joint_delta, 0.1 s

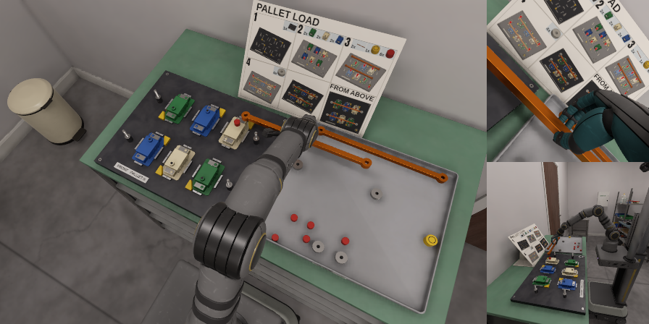R joints -9 31 -6 92 2 21 2, 609 43 94, 0 0 -100, 100 1 0, 11, tips 13 29 104, 20 52 105, 6 52 105. Torso joints 541. Base. Camera 158 -67 869, 36 26 -90, 47 -88 -7

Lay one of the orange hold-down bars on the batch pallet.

R377497436493459520611489t501505499i499498499m500498499
